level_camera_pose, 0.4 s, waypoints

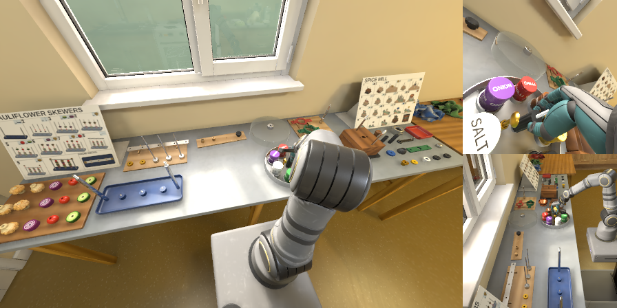R 284 555 462, 0 100 2, 39 -1 92, 16, tips 12 24 104, 18 54 106, 3 52 105. Base. Camera 635, 0 75 66, 100 0 0
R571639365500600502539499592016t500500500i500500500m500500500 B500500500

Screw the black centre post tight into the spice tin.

R571638365501600501582499558001t505522492i498482493m500493497
